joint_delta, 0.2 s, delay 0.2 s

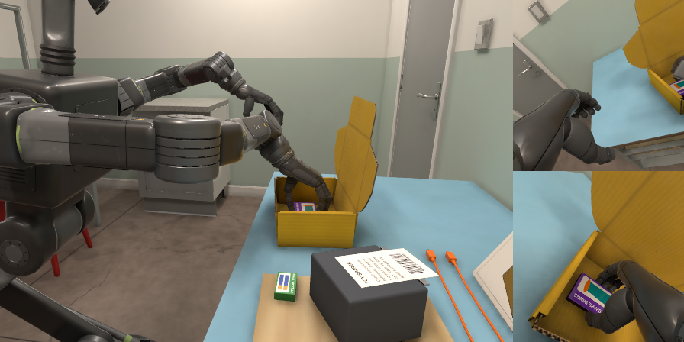R joints 97 10 -94 84 51 -77 80, 592 41 18, 0 0 -100, 100 0 0, 49, tips 14 16 124, 21 80 125, 4 80 125, -12 80 122, -28 76 109. L joints 131 76 -105 127 70 -68 64, 484 291 171, 16 -13 -98, -98 -11 -14, 70, tips 15 -4 125, 21 -89 126, 4 -89 125, -13 -90 121, -27 -90 109. Torso joints 182. Base. Camera 508 -766 356, -4 96 -29, 100 4 0

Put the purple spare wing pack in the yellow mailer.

R500500499500500500500509t500495500i500505500m500505500r500503500l500505500 L500500500500500500500501t500500500i500500500m500500500r500500500l500499501 B500500500
